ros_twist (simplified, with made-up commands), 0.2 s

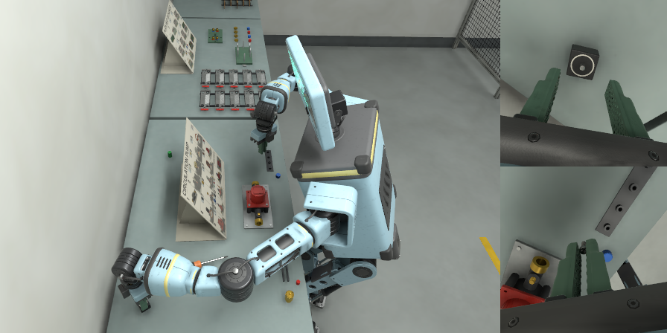R 363 -175 124, 0 0 -100, -47 -88 0, 8. L 550 573 64, -1 0 -100, -82 57 1, 50. Base. Camera 88 1047 1260, 18 -69 -70, -95 -30 4

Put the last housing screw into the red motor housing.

right_twist: {linear: {x: 0.002, y: 0.226, z: 0.014}, angular: {x: -0.02, y: 0.00, z: 0.54}}
right_gripper: {position: 0.005}
left_twist: {linear: {x: 0.000, y: 0.000, z: 0.000}, angular: {x: 0.00, y: 0.00, z: 0.00}}
left_gripper: {position: 0.050}
cmd_vel: {linear: {x: 0.000, y: 0.000}, angular: {z: 0.00}}
